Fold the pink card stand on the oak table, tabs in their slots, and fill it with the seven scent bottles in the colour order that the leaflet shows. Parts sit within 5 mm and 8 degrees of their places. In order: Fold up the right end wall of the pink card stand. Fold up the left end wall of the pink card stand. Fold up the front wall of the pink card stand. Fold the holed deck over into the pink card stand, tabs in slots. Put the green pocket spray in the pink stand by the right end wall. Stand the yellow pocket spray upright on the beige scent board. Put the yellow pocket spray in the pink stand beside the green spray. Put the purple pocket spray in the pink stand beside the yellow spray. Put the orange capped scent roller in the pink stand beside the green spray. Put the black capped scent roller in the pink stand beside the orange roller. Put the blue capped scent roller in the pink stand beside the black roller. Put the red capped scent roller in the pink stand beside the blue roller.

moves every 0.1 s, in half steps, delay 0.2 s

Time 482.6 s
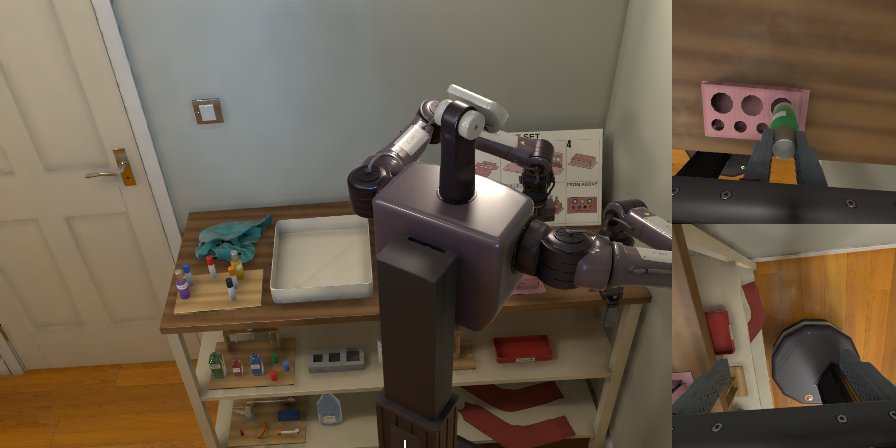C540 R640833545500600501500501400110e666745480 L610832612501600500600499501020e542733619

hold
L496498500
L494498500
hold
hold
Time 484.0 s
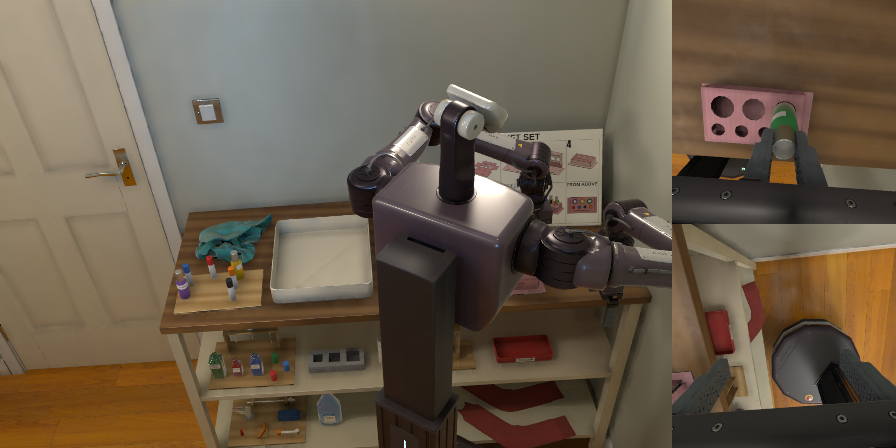C540 R640833545500600501500501400110e666745479 L609836613501600500600499501020e542735619

hold
L495514498
L495530498
L497534499
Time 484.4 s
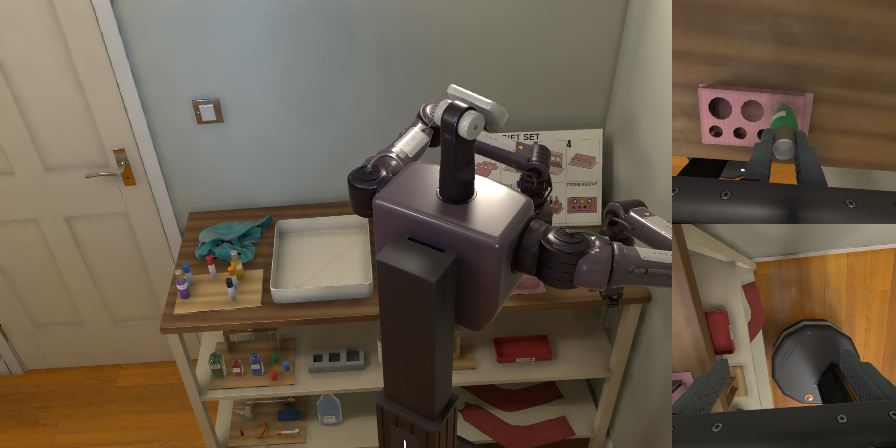C540 R640833545500600501500501400110e666745479 L609837613501600500600499501020e542736619

L498530501
L497522499
L497512499500500500515
L496504500500500500505
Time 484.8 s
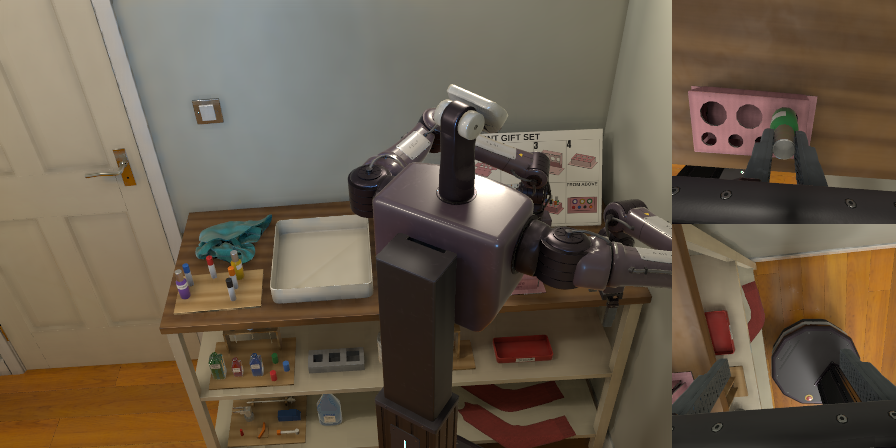C540 R640833545500600501500501400110e666745479 L609844612500600500600500501020e543740618

hold
L497498499
hold
hold
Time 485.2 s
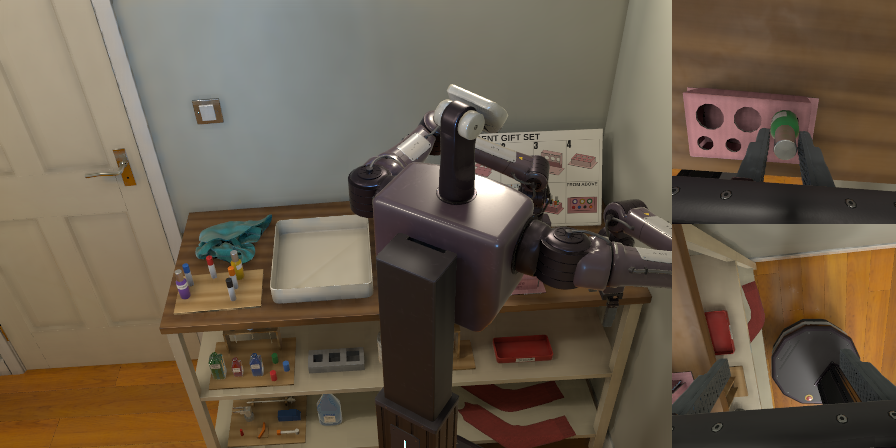C540 R640833545500600501500501400110e666745479 L609846612500600500600500501030e543741618

hold
hold
L496474500500500500504
L491448499500498500507
L467440508500494500500
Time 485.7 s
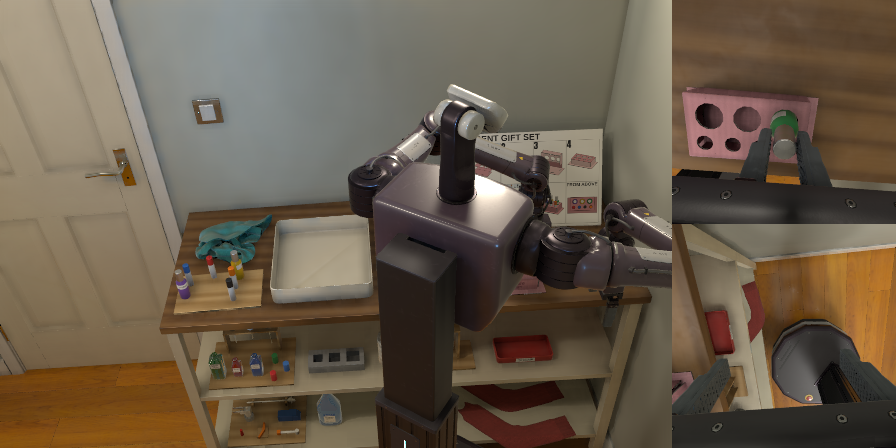C540 R640833545500600501500501400110e666745479 L609846612500600500600500501025e543741618

L436446517500492500500e443462531
L405468526500492500500e415470542
L382490533500490500500e398486542
L375496535499490498500e383490536
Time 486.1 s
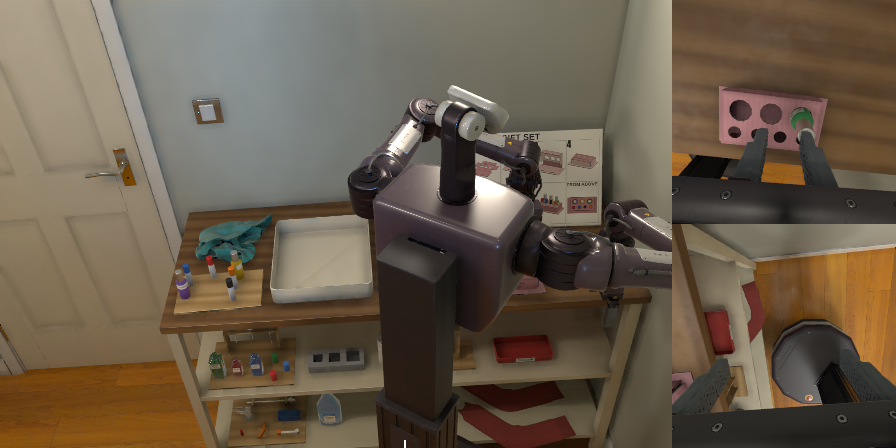C540 R640834545500600501500501400110e666745479 L600834615501600500600499505032e535734623

L376496533499490496503e376492527
L378498532500490494500e369496514
L376502535499492492500e361502500
L379502536498492490500e356506485
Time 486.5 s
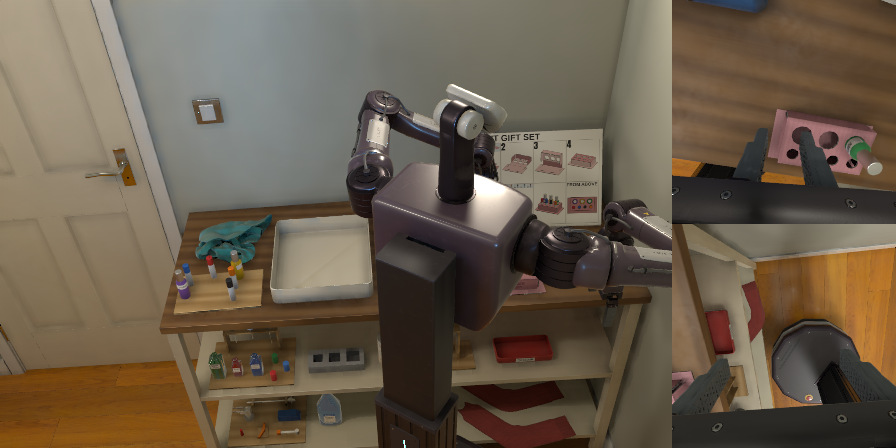C540 R640833546500600501500501400110e666745479 L573833623503600500599497513032e509731631

L382498537498490490503e357510470
L381498535498490490500e357522452
L378500534498490490500e357534435
L376500533498490490500
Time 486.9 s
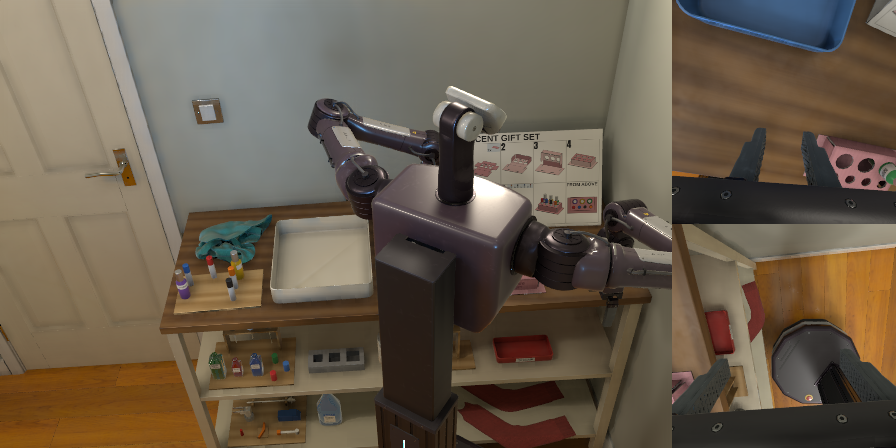C540 R640833546500600501500501400110e666745479 L547833631511599500597489520036e476732628

L374500529499490492500
L376498527499490492500
L377496524500490494505e425530406
L374496516499488498500e442532411
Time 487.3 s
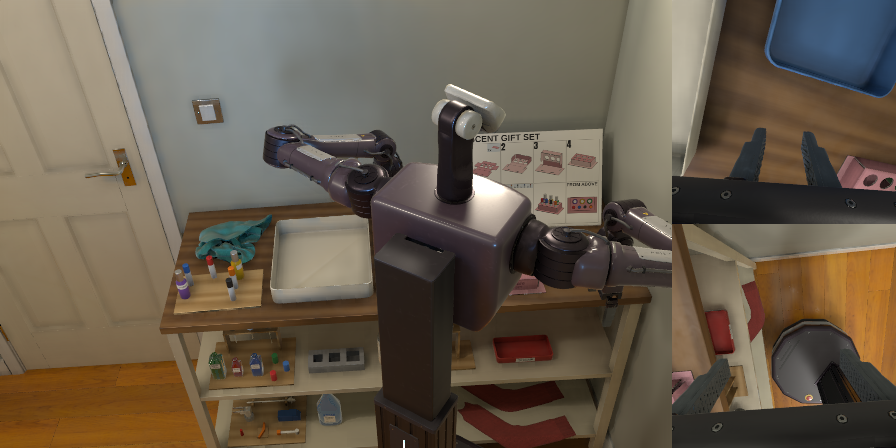C540 R640833546500600501500501400110e666745479 L520833638519598500595482527036e447739610

L374496510498488501500e455526418
L372496506497488503500e469508433
L371498503496488506506e476488447
L375500497498488507500e482472456
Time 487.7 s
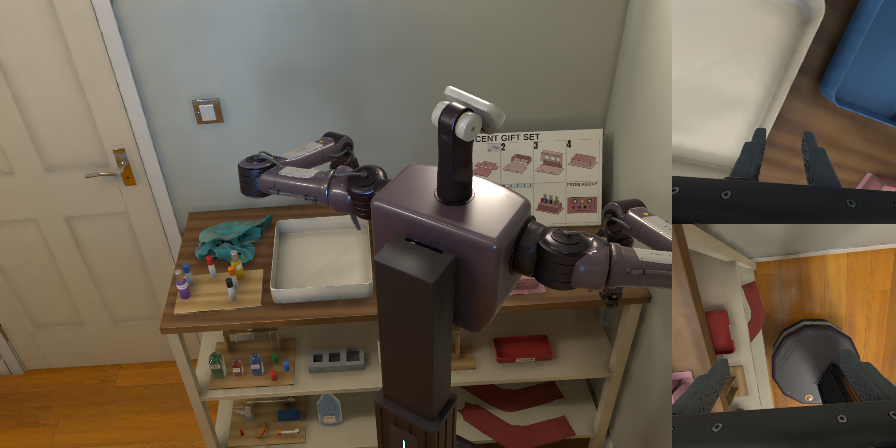C540 R640833546500600501500501400110e666745479 L492832641521598501591480535041e432745589

L374500489497488510497e485470459
L375494484498488511500e488462462
L375492478499488513500e491460463
L375492473499486513500
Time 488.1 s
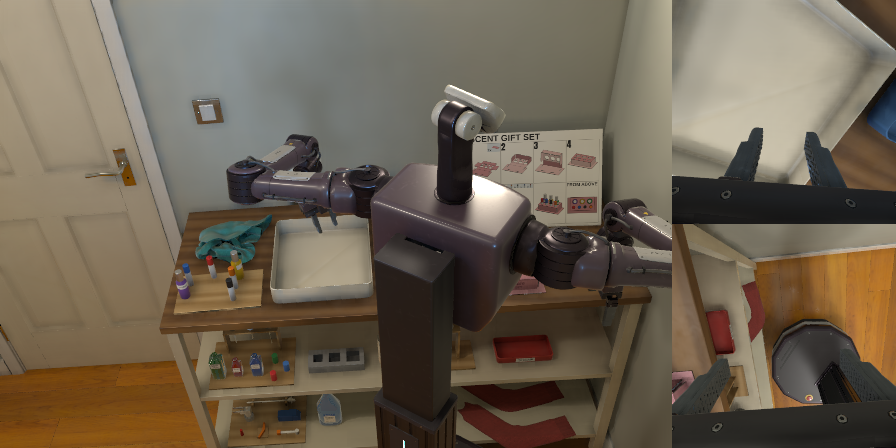C540 R640833546500600500500500400110e666745480 L463832641516599500589486544042e428741577

L376494471500486513500
L378494468500486513500
L379490468500486511500e498488471
L380490469499486509500e499492479
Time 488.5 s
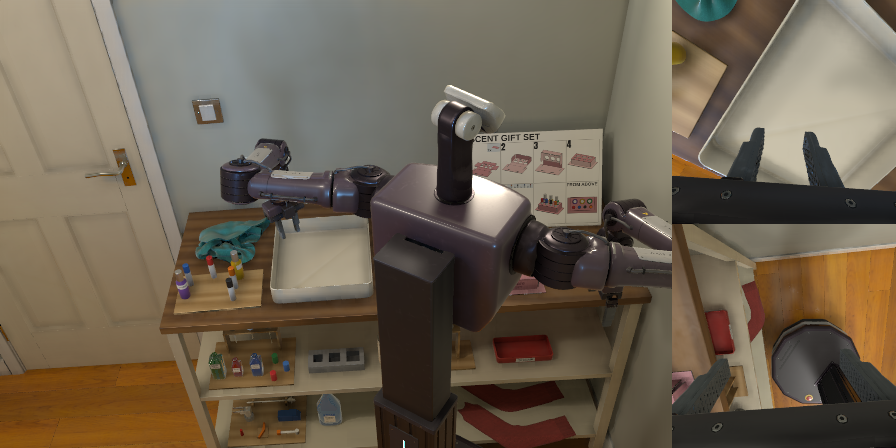C540 R640833546500600500500500400110e666745480 L436831635506600501585495553039e426734568

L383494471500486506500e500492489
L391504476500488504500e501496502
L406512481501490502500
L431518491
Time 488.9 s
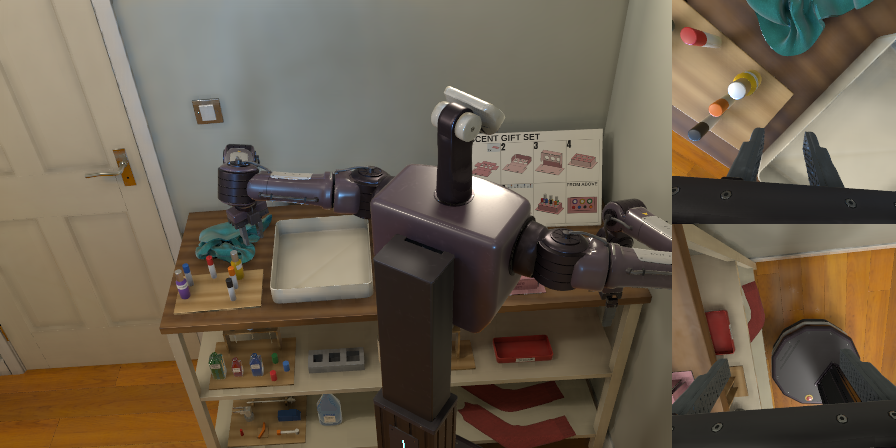C540 R640833546500600500500500400110e666745480 L409830629501600500579499562039e426731563

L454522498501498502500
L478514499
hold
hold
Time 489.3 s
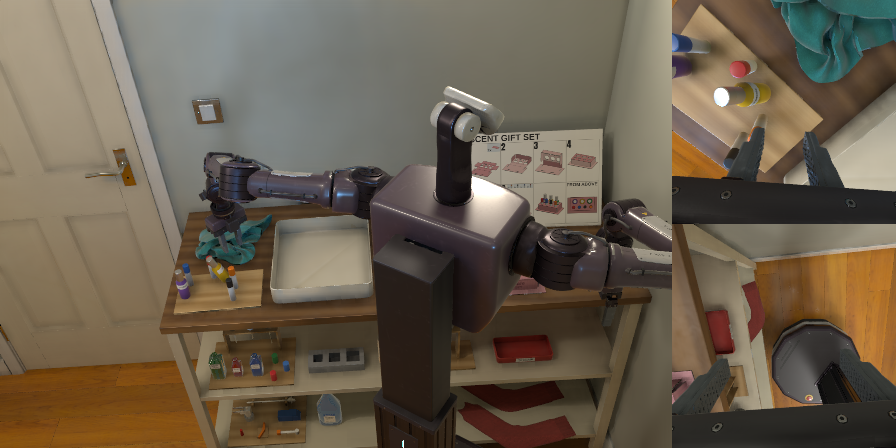C540 R640833546500600501500501400110e666746480 L396834627500600500576499565039e426732567

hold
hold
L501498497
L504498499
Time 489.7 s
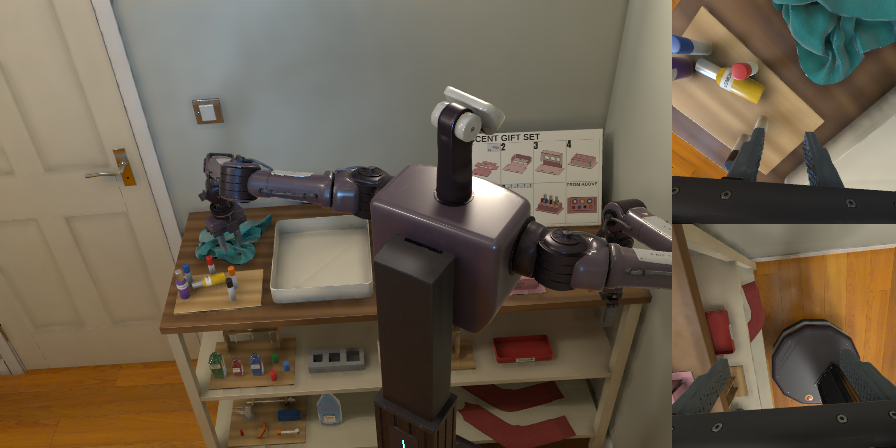C540 R640833546500600501500501400110e666746480 L395834628500600501576500565039e426733567

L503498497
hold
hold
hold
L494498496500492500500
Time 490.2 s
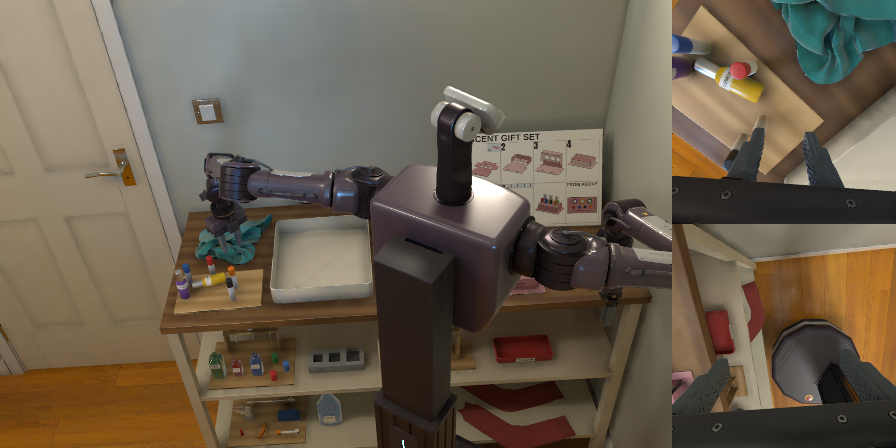C540 R640833546500600500500500400110e666746480 L396834628500600501576500565039e426733567

L489496493500484500505
L483494494500476500500
L478492491500470500503
L475490490500466500500
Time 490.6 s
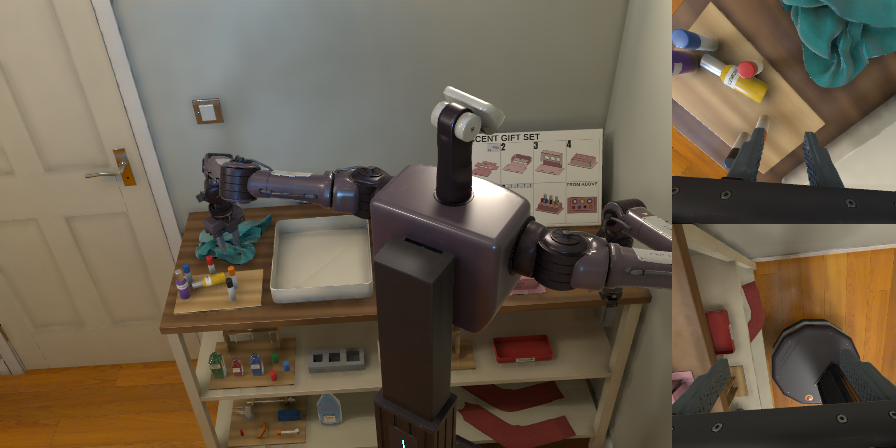C540 R640833546500600500500500400110e666746480 L394834627500600500571500571039e426733567

L475490490500464500504
L475490490500466500500
L473492491500466500503e498514505
L474492488500464500500
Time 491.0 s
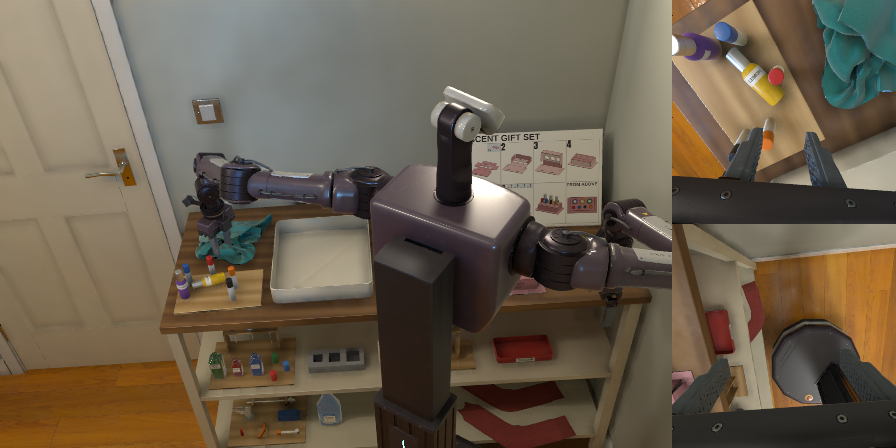C540 R640833546500600501500501400110e666746480 L388832625500600500550500587042e426734568

L477492489500466500504
L474492488500466500500
L474492488502466499500
L475492490500466500500
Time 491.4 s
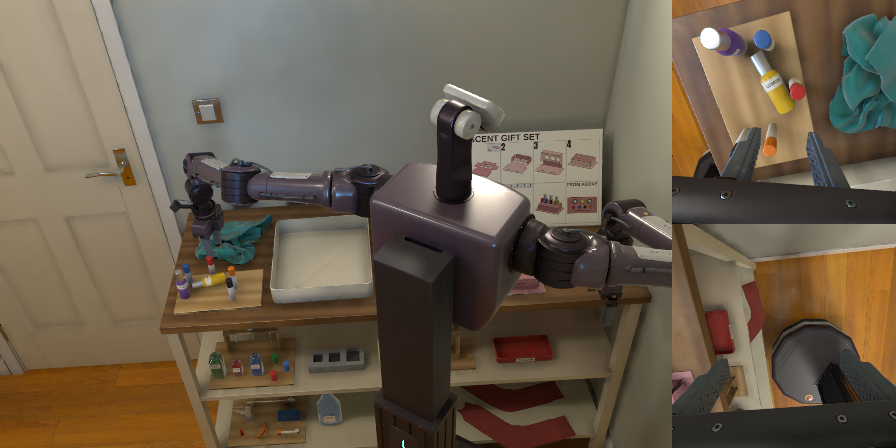C540 R640833546500600500500500400110e666745480 L383831624500600500525500597046e426736569

L475490490500466500503e504496518
L476490492501466502500
L474490488501464502500
L477492489500466500500
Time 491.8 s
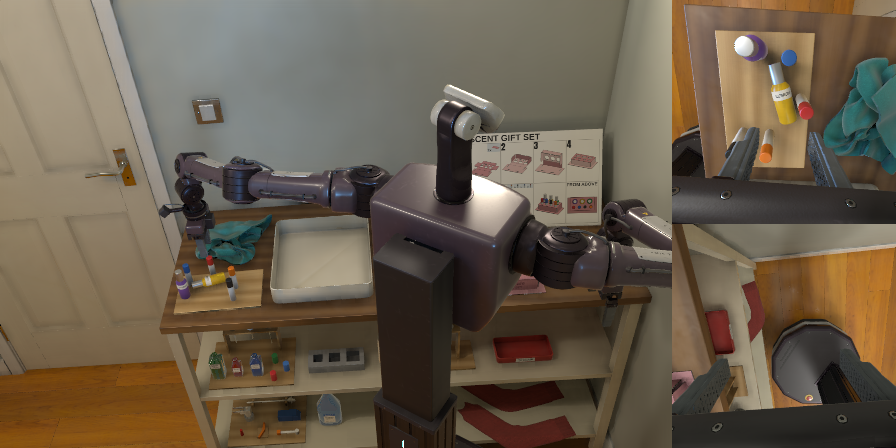C540 R640833546500600500500500400110e666745480 L377830622500600500499500600049e426736571

L478494491500470500500
L483494494500476500500
L489494493500484500505
L496496495500492500500
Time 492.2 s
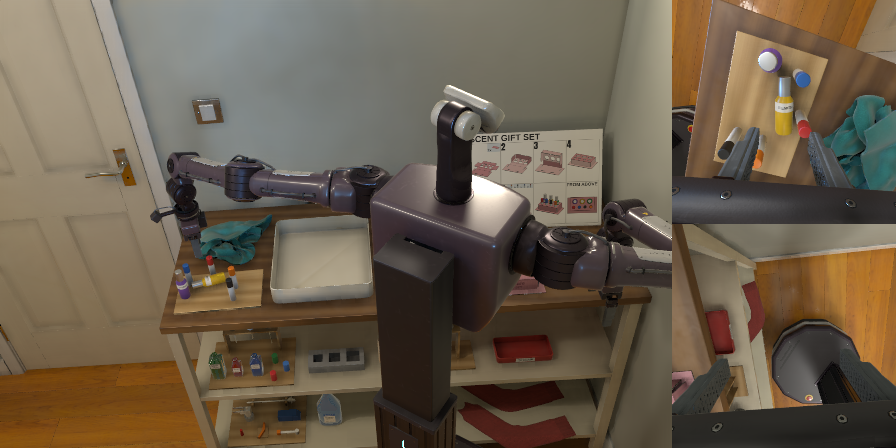C540 R640833546500600501500501400110e666745480 L372828620500600500474500597049e427738575

hold
hold
L501498497500500500497
hold
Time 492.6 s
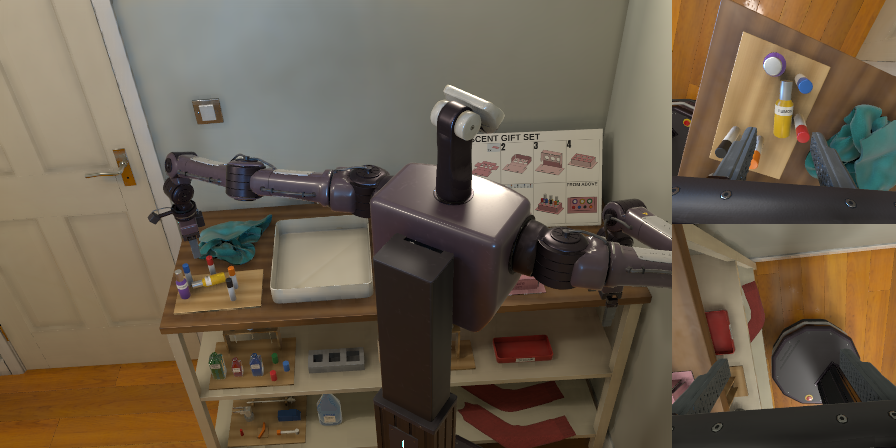C540 R640833546500600500500500400110e666745480 L371828620500600500469500595054e427738576

hold
R501504497e501508502 L500502496e500498500
R501514497e501520502 L500514496e500510500
R500530496e501532502 L499528498e500532500
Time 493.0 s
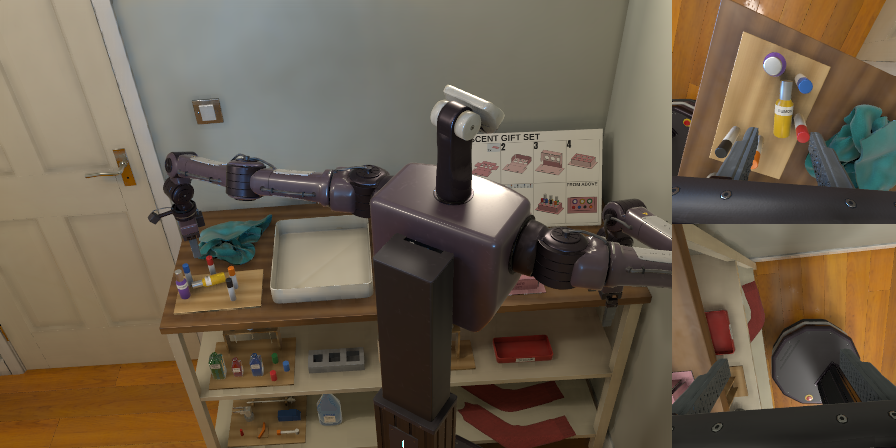C540 R640833546500600501500501400110e666745480 L371828620500600500469500595051e427738577

R499542498e501544502 L500540500e500546500
R499552498e499552503 L501550497e501552502
R501558497e500552504 L501556497e501552502
R501554497e500548504 L499552498e501550502
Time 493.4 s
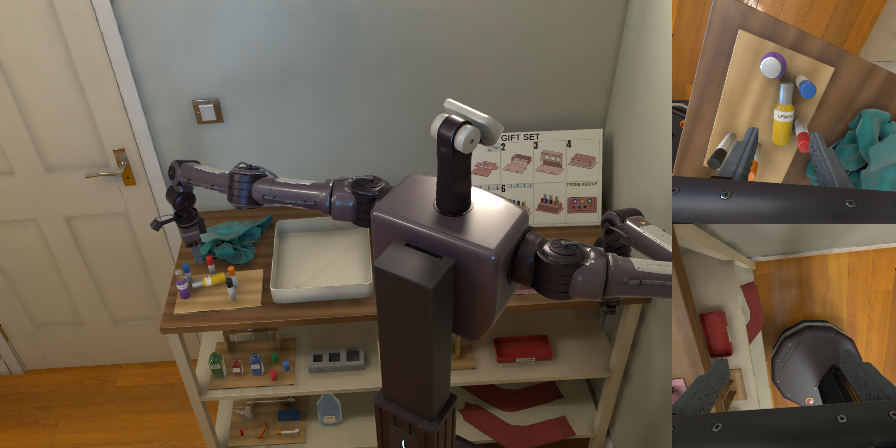C540 R640841546500600501500501400110e666752480 L371836620500600500469500595051e427744576

R499546498e501544502 L501544497e501546502
R499542496e501544502 L500540496e500544500
R500536496e500542500 L500534496e499542498
R501522497e500534500 L501522497e500530500
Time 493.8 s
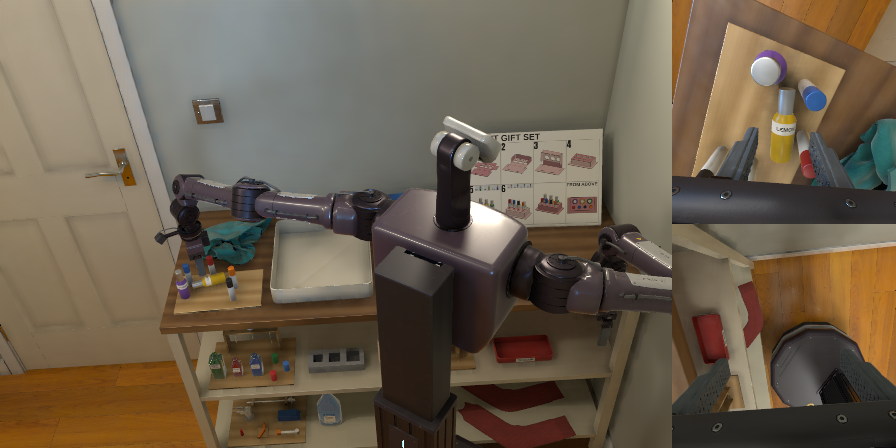C540 R640853546500600500500500400110e666763480 L371847620500600500469500595051e427755577

Le501514502
hold
hold
hold
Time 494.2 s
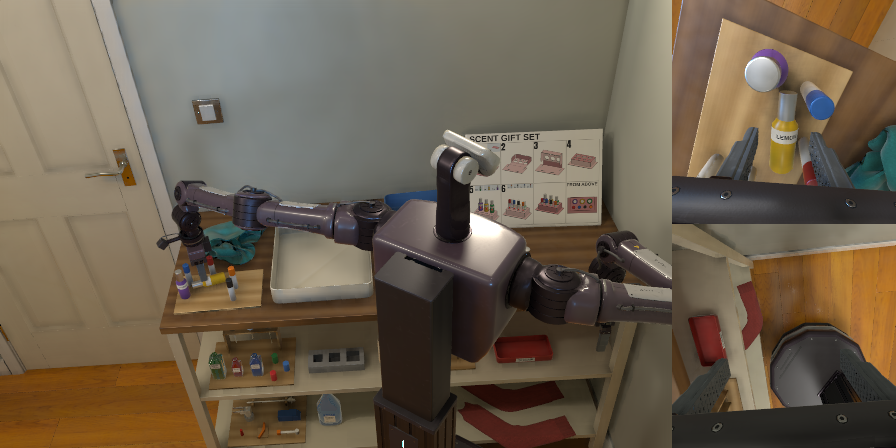C540 R640857546500600501500501400110e666769479 L371851620500600500469500595051e427761576

hold
L504510500
L507520502
L507528502
L504534500503500501496
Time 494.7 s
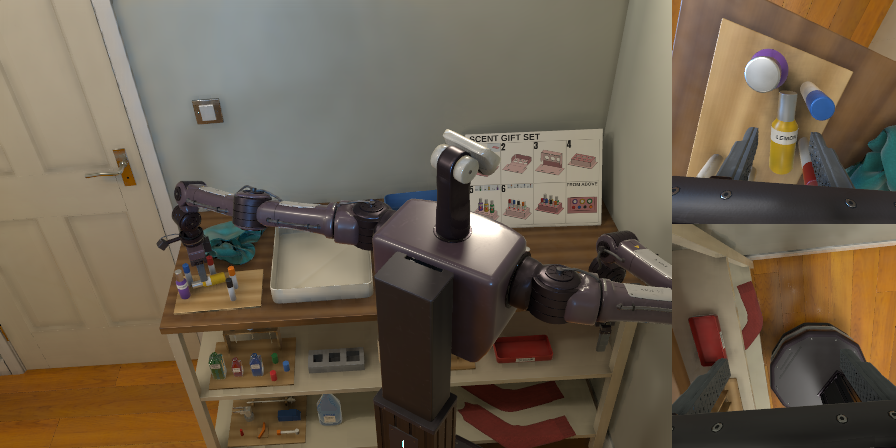C540 R640857546500600501500501400110e666769480 L371852620500600500469500595051e427762576

L502534499
L500528496500500500494
L500518496500500500504
L501510497
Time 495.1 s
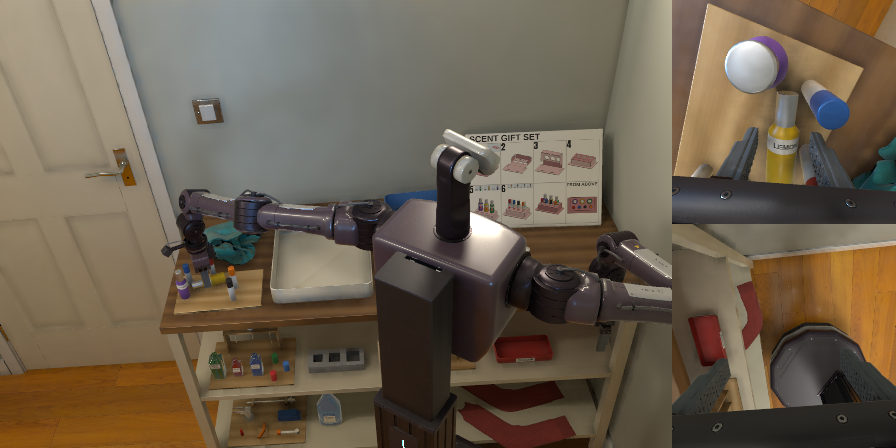C540 R640857546500600500500500400110e666769480 L372860621500600501469499595051e427765576

L500504496
hold
hold
L501498497500500500479
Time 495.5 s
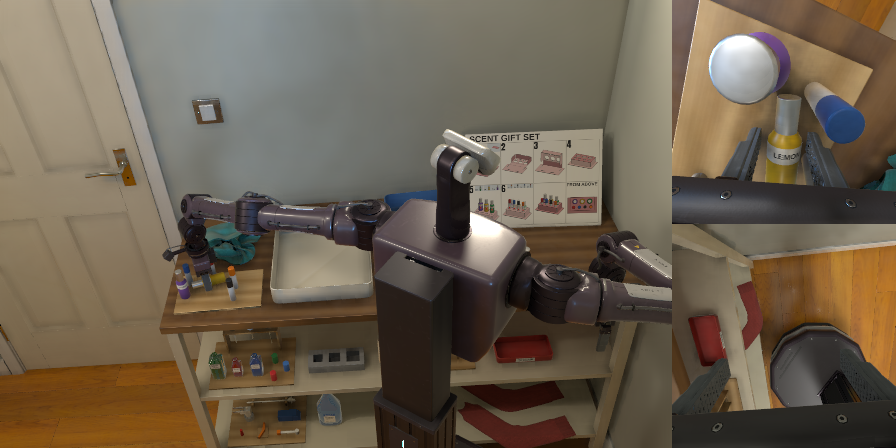C540 R640857546500600500500500400110e666769479 L372863620500600501469499595045e428766577

hold
hold
hold
hold
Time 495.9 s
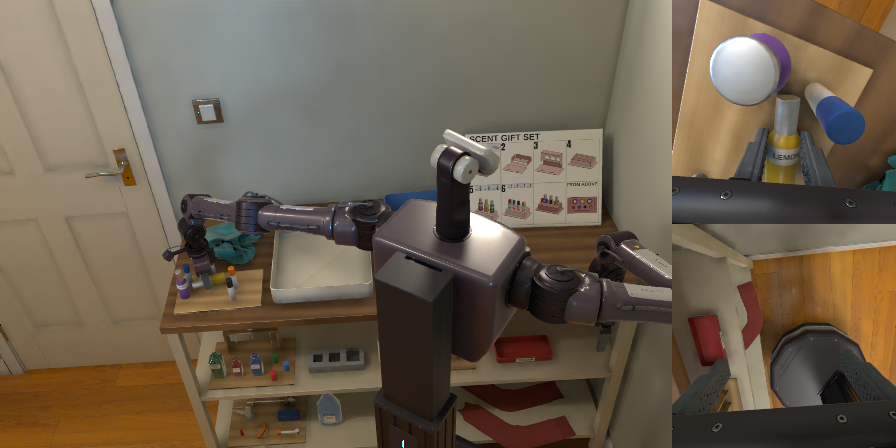C540 R640857546500600500500500400110e666769479 L372863620500600501469499595030e428766577

L499498498500500500490
hold
hold
hold
L502490495
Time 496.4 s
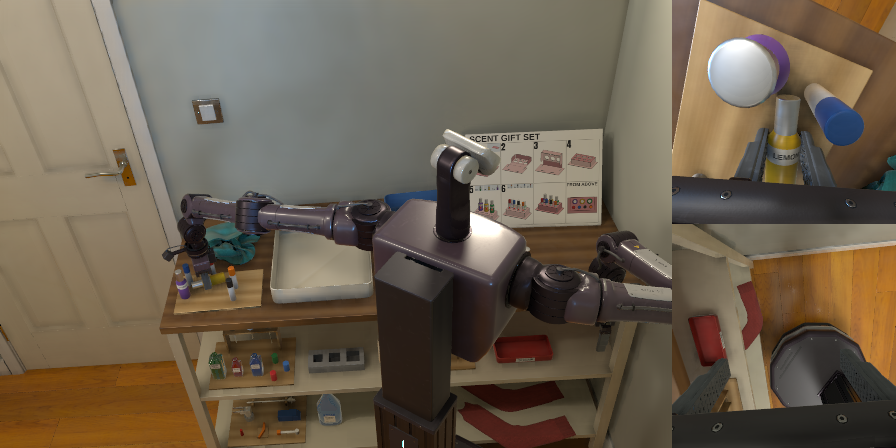C540 R640857546500600500500500400110e666769479 L372863620500600500469500595030e428766578

L504484492
L503478490
L502476493
L502484495
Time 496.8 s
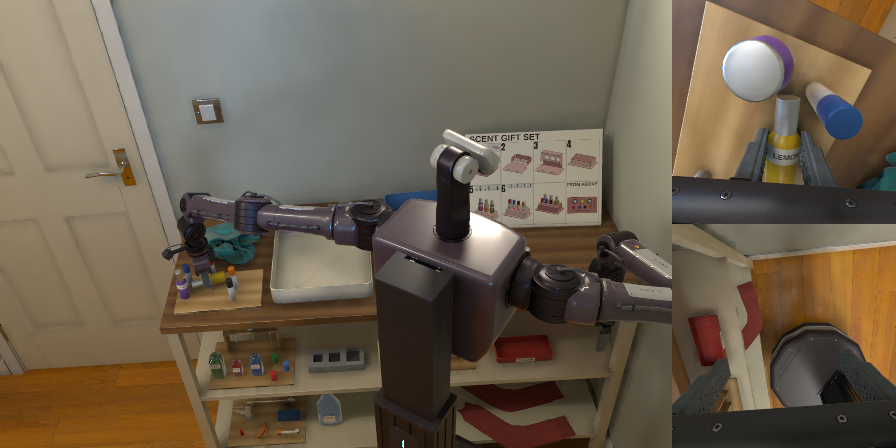C540 R640857546500600500500500400110e666769480 L372861620500600500469499595030e427765576

hold
hold
hold
R499496498e501496502 L501494497e499500503
R501484497e501484502 L501482497e501488504
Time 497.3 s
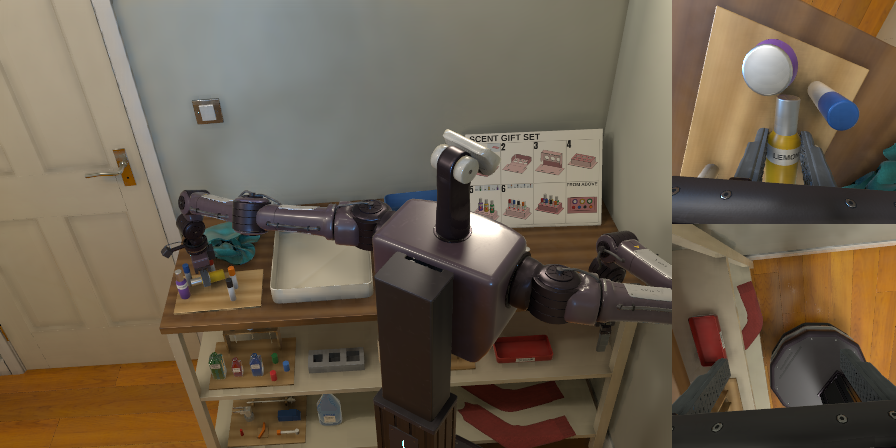C540 R640857546500600500500500400110e666769480 L372859619500600500469500595030e427764574

R501470497e501470502 L499468498e501470504
R501456497e501464502 L501454497e500462500
R501448497e501460502 L501448497e502458499
R499454498e501458502 L501454497e501458502
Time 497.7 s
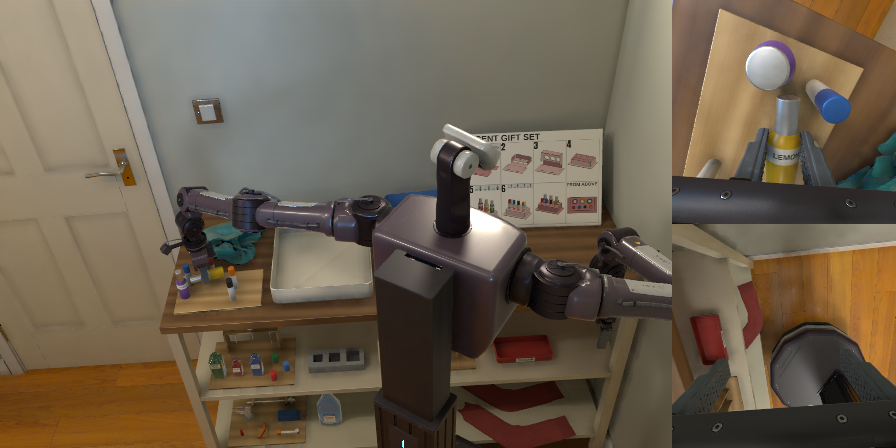C540 R640853546500600500500500400110e666766480 L372855619500600500469500595030e427760575

R499460496e501460504 L501458497e500458504
R500462496e501460502 L501458497e501460502
R501462497e501460502 L501458497e501462502
R501460497e501460504 L501458497e501462502
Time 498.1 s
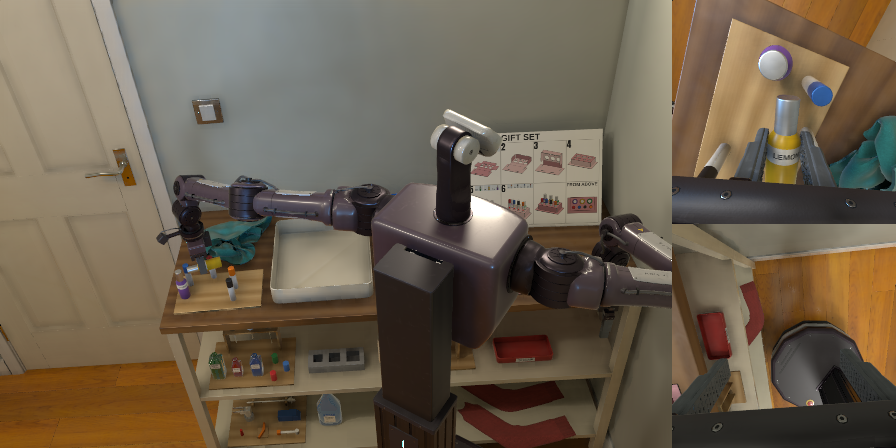C540 R640843546500600500500500400110e666757479 L372845619500600500469500595030e427751574

R499466498e501466504 L501464497e501466504
R499476498e500470504 L501474497e502472506
R501488497e500480504 L501486497e502482506
hold
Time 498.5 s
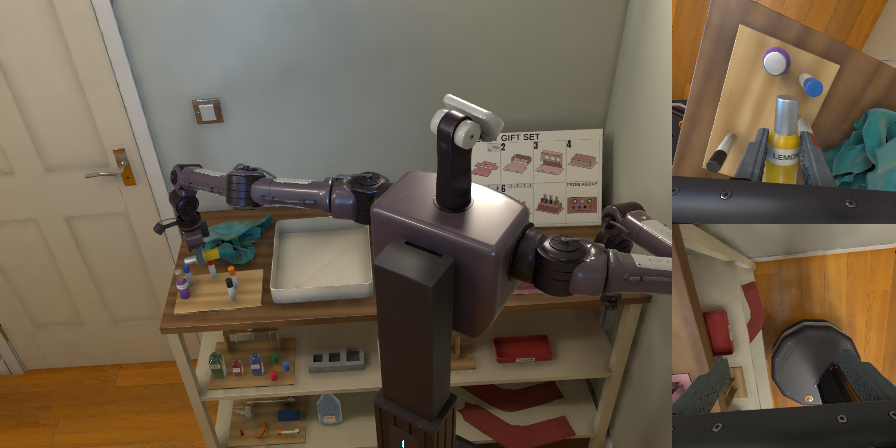C540 R640835546500600500500500400110e666748479 L372836619500600500469500595030e427743574

hold
hold
hold
hold
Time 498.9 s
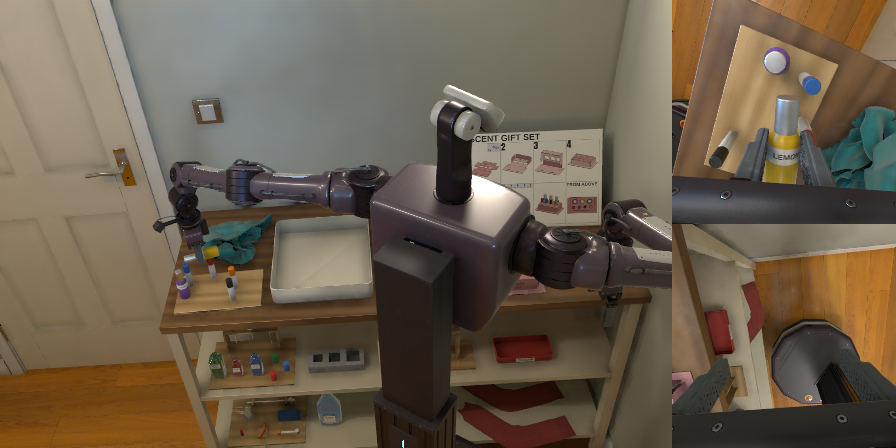C540 R640834546500600500500500400110e665746480 L372835619500600500469500595030e427740575

Le501488502
Le502474506
Le503470508
Le503468508
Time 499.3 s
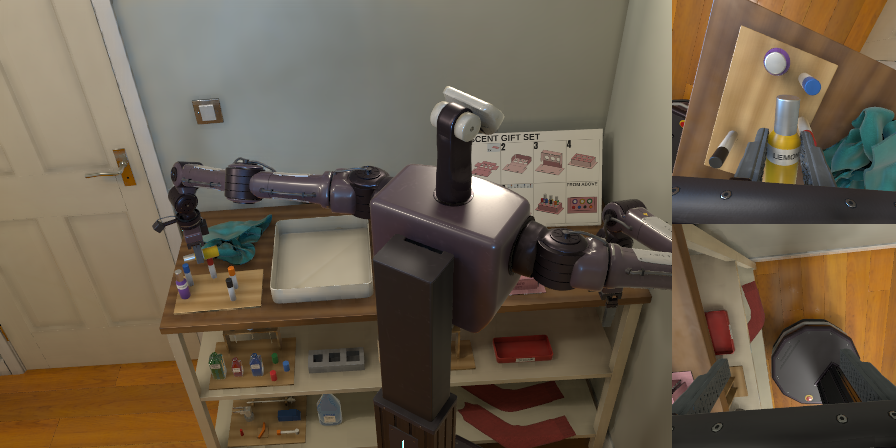C540 R640833546500600500500500400110e665746479 L372835619500600500469500595030e427739575

Le506470511
Le506470511
Le507474512
Le507474514
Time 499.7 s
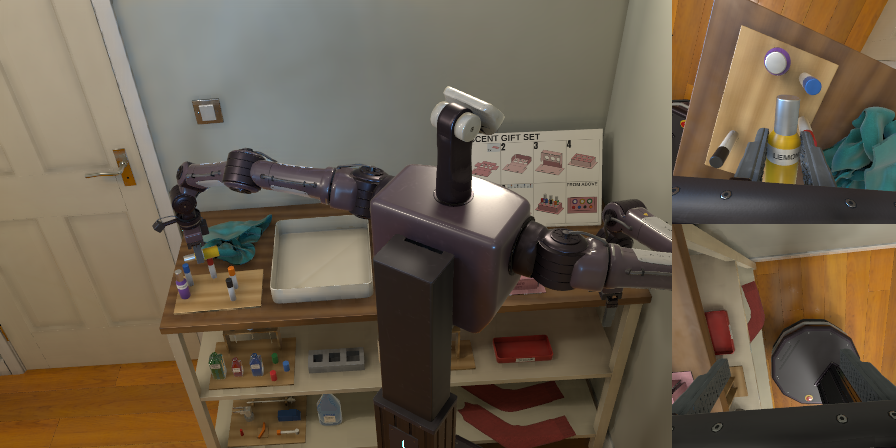C540 R640833546500600500500500400110e665746479 L372835619500600500469500595030e428732576

Le508476516
Le508480516
Le511482517
Le511482519
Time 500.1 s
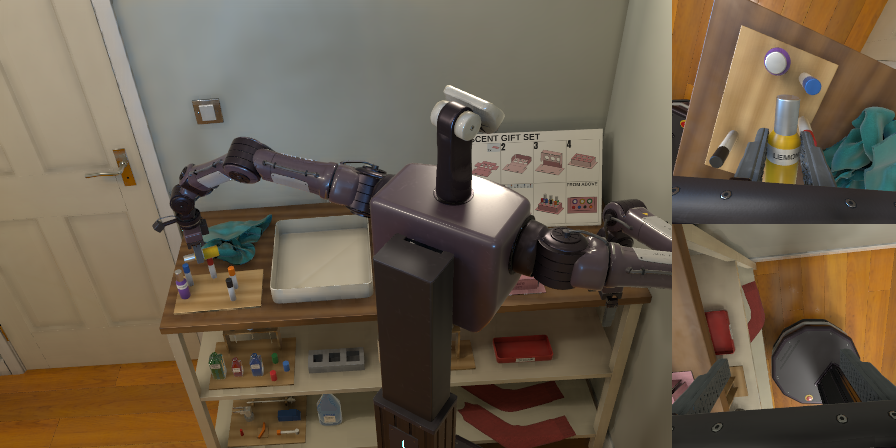C540 R640833546500600500500500400110e665746479 L372835619500600500469500595030e429727579

Le511486519
Le510488522
Le510492522
Le510496522
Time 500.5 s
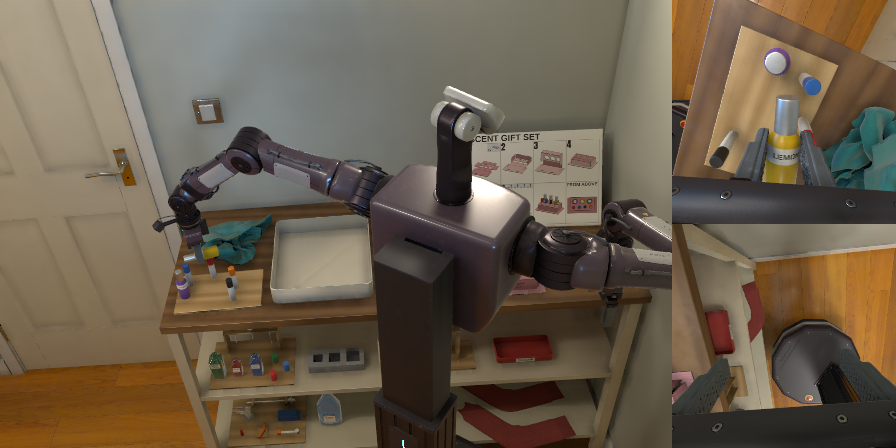C540 R640833546500600500500500400110e665746479 L372835619500600500469500595030e432723583

Le511500524
Le511500524
Le510504522
Le510508522
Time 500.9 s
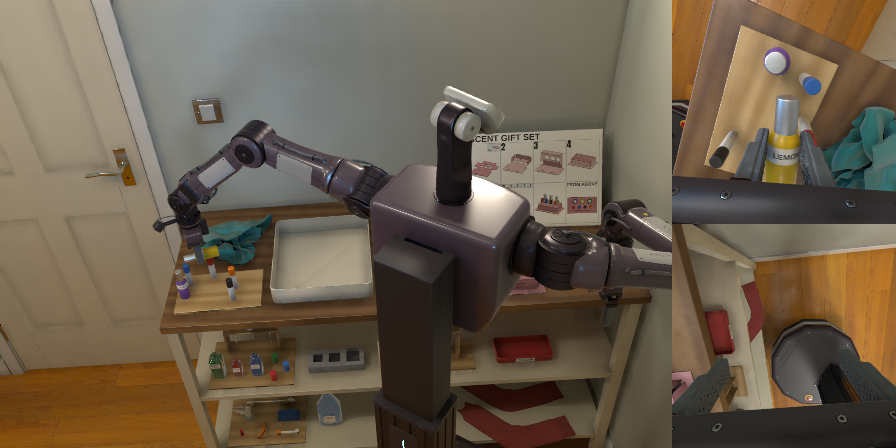C540 R640833546500600500500500400110e665746479 L372835619500600500469500595030e434721588

Le510510522
L498498494502504506500
L498498488505508513500e513484517
L494496485508512521500
